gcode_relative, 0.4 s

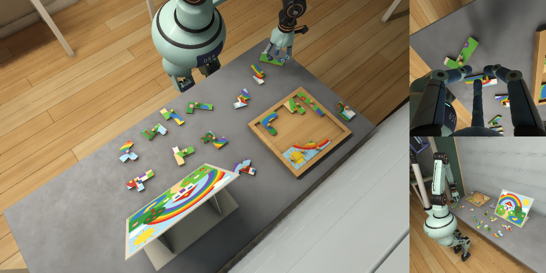R 260 182 81, 0 -1 -100, 62 -79 1, 26, tips 0 -21 146, 18 11 146, -18 10 147. Base. Camera 679 -517 932, -34 25 -91, 63 78 -2

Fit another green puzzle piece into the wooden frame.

G91 G1 X-34.1 Y15.9 Z-17.9 A0.0 B-0.3 C-2.7 S25.9
